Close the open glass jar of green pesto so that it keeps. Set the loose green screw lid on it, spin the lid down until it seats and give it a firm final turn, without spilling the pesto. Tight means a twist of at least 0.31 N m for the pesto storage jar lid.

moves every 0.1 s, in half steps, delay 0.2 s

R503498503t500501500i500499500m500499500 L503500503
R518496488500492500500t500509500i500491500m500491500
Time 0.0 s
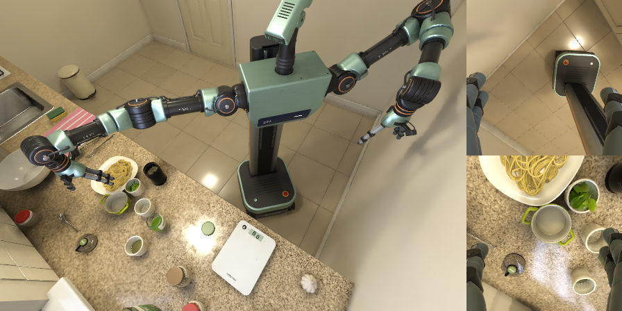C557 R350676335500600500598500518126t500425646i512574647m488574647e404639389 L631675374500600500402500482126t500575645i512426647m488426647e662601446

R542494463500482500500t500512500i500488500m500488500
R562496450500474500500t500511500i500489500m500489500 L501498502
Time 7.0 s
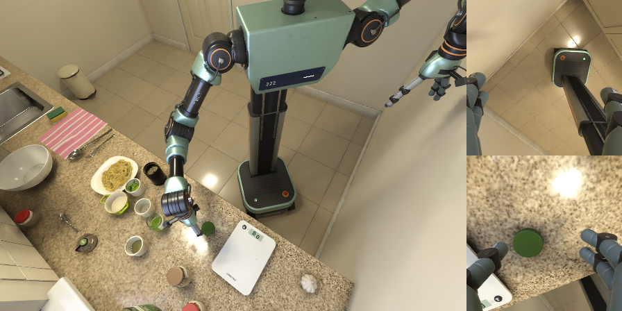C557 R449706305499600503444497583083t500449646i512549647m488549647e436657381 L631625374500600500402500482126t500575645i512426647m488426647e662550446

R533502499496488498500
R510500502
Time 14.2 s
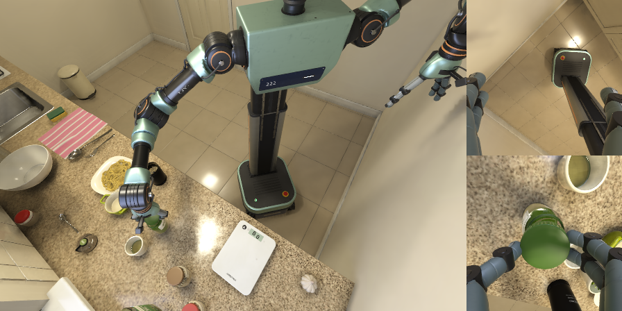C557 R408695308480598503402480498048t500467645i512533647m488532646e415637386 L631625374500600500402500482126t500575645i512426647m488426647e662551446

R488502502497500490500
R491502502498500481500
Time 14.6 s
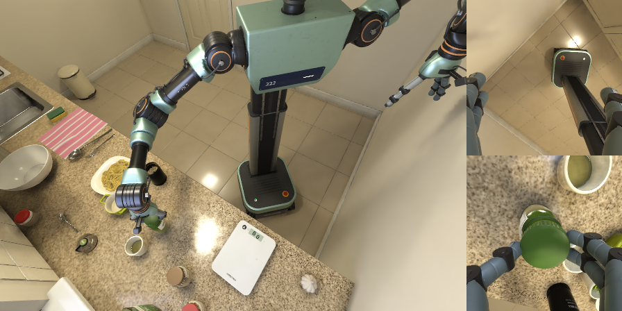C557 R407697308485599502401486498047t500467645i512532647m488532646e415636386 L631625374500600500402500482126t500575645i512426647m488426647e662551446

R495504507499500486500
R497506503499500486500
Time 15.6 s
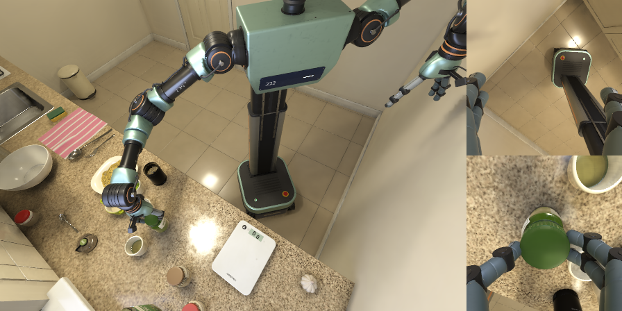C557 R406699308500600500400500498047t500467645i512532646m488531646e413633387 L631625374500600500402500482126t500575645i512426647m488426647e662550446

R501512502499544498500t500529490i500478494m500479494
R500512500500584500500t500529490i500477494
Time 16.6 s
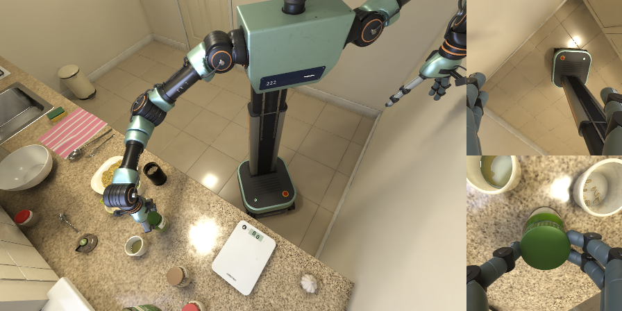C557 R406700308499600500484500599046t500468645i512532646m488531646e414634387 L632625374500600500402500482126t500575645i512426647m488426647e662550446

R498512501500608500500
R498512501500608500500
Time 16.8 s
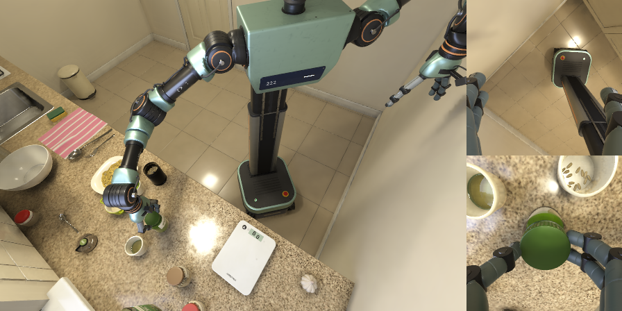C557 R406700308500600499523501597046t500468645i512532646m488531646e413634387 L632625374500600500402500482126t500575645i512426647m488426647e662550446

R501512502500610500500
R500512503498608501500
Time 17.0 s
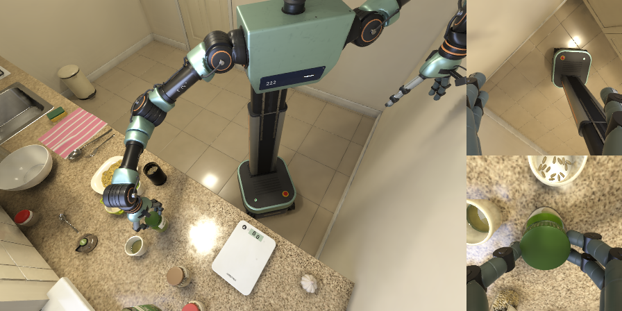C557 R406700308499600500559500581046t500468645i512532646m488531646e414634387 L632625374500600500402500482126t500575645i512426647m488426647e662550446

R498512501498608501500
R498512501500608500500
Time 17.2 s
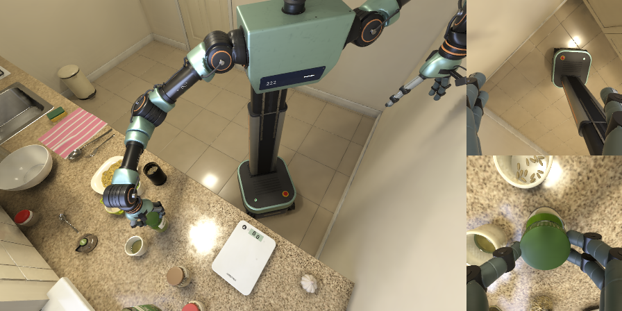C557 R406700308499600500590501543046t500468645i512532646m488531645e414634387 L632625374500600500402500482126t500575645i512426647m488426647e662550446

R498512501500608500500
R500514503500610500500
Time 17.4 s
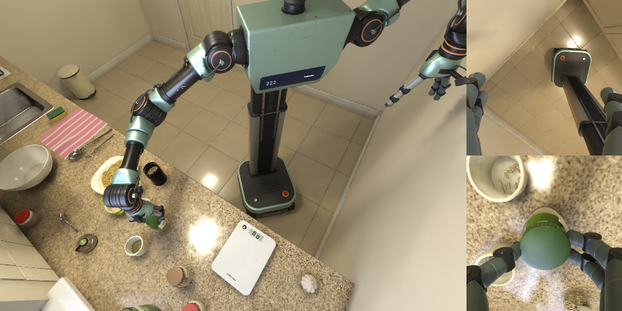C557 R406700308499600500600501504046t500468645i512532646m488531645e414634386 L632625375500600500402500482126t500575645i512426647m488426647e662550446

R500514503500608500500
R500512503500608500500
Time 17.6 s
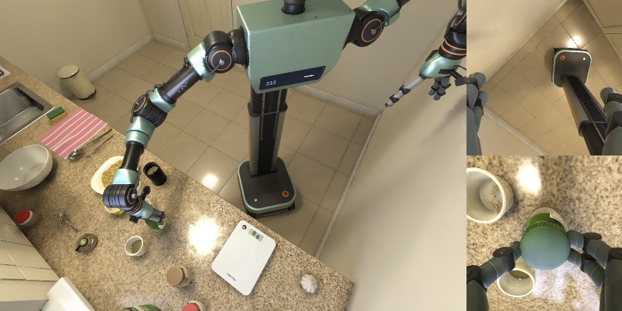C557 R406700308499600500597501474046t500468645i512532646m488531645e414634386 L632625375500600500402500482126t500575645i512426647m488426647e662550446

R501514502500608500500
R500514500500602500500
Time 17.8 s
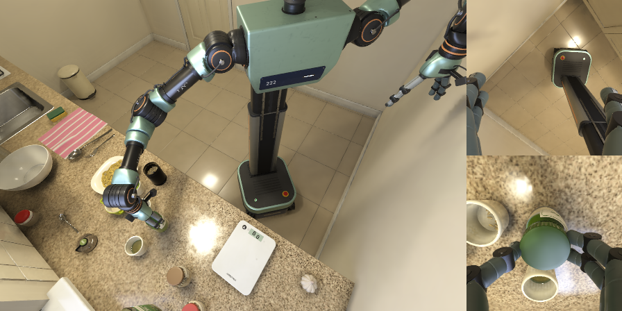C557 R406700308500600500579500439046t500468645i512532646m488531645e414634386 L632625375500600500402500482126t500575645i512426647m488426647e662550446

R500512500500564500500
R500512500500522500500
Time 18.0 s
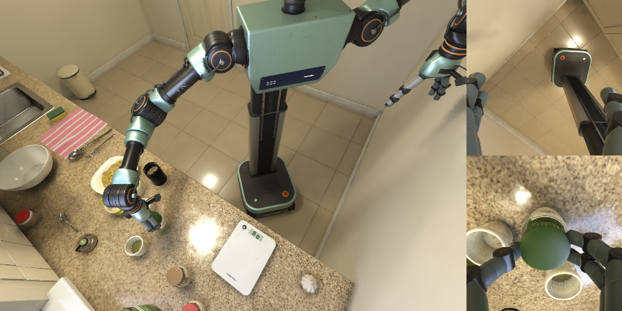C557 R406700308500600500541500409046t500468645i512532646m488531645e414634386 L632625375500600500402500482126t500575645i512426647m488426647e662550446

hold
hold
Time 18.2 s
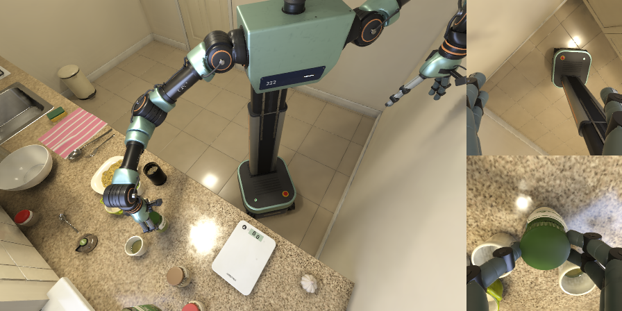C557 R406700308500600500533500406046t500468645i512532646m488531645e414634386 L632625375500600500402500482126t500575645i512426647m488426647e662550446

R497496503
R498480501
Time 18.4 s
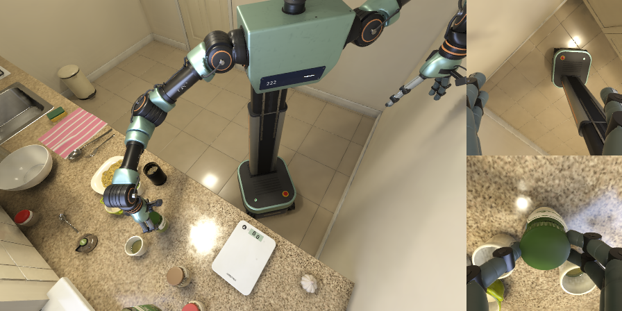C557 R406700308500600500533500406046t500468645i512532646m488531645e414634387 L632625375500600500402500482126t500575645i512426647m488426647e662550446

R498464501
R501456502
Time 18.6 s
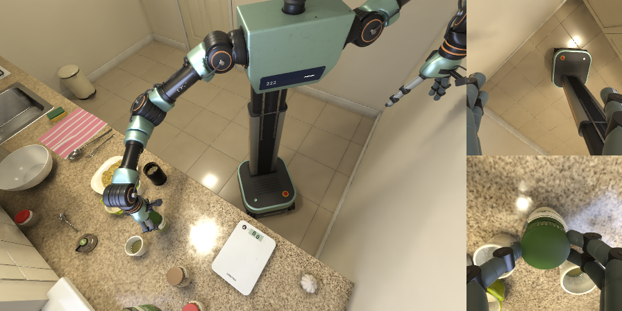C557 R406699308500600500532500405046t500468645i512532646m488531646e413633387 L631625374500600500402500482126t500575645i512426647m488426647e662550446

R502468506
R504484505
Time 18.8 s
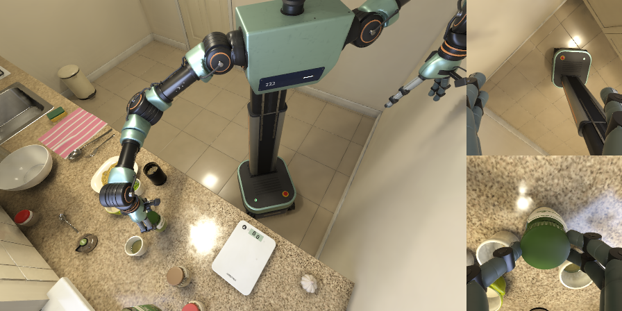C557 R405696308500600500532500405046t500468645i512532646m488531646e412631387 L631625373500600500402500482126t500575645i512426647m488426647e662550446

R503492503
hold
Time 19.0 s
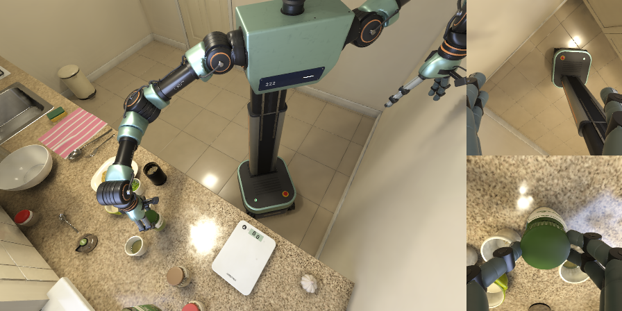C557 R406694308500600500532500405046t500468645i512532646m488531646e411628387 L631625374500600500402500482126t500575645i512426647m488426647e662551446

hold
hold
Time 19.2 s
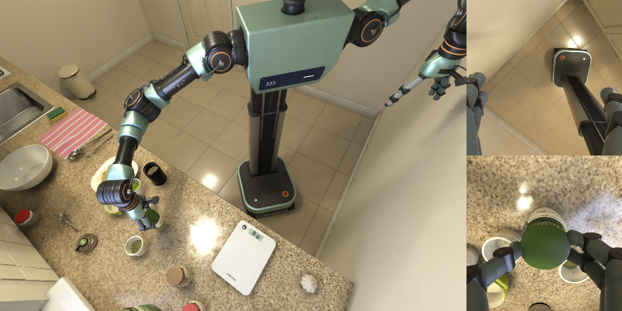C557 R406693308500600500532500405046t500468645i512532646m488531646e411628387 L631625374500600500402500482126t500575645i512426647m488426647e662551446

hold
hold
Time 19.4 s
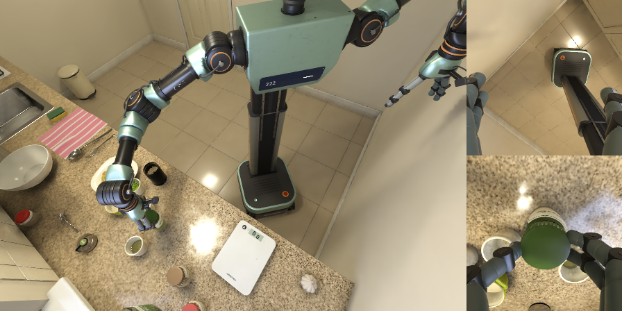C557 R405694308500600500532500405046t500468645i512532646m488531646e411628387 L631625374500600500402500482126t500575645i512426647m488426647e662551446

hold
hold
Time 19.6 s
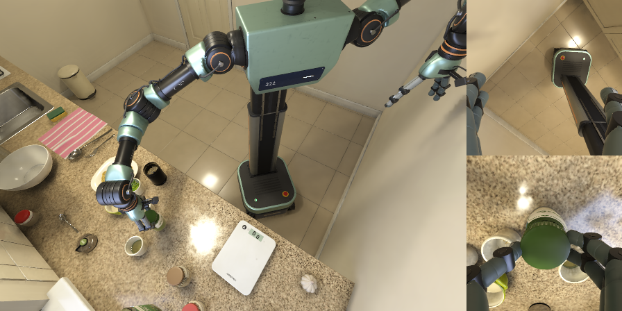C557 R405694308500600500532500405046t500468645i512532646m488531646e411628387 L631625374500600500402500482126t500575645i512426647m488426647e662551446

hold
R508468504502494499500 L487528490497504513500t500497500i500503500m500503500
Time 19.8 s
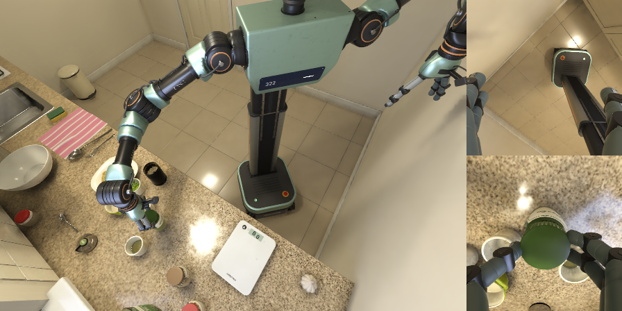C557 R406693308500600500532500405046t500468645i512532646m488531646e411628387 L631625374500600500402500482126t500575645i512426647m488426647e662551446

R519442505502488496500 L472558479493508526500t500489500i500511500m500511500
R545444505499476493500 L467572472490508532500t500488500i500512500m500512500
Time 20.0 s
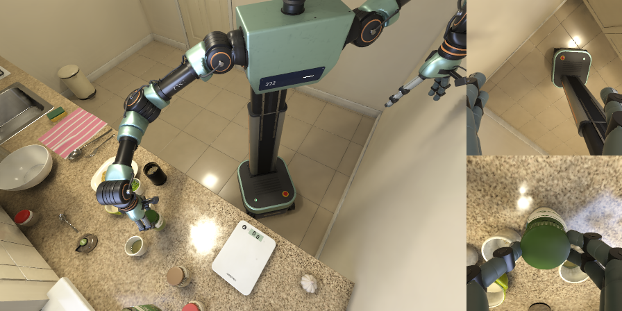C557 R406693308500600501533500406046t500468645i512532646m488531646e411628387 L631625374499600500402499482126t500575645i512426647m488426647e662551446

R571466504498468491500 L466570471488506533500t500492500i500504500m500504500
R573482505498468491500 L460560473490500532500t500494502i500504501m500504501
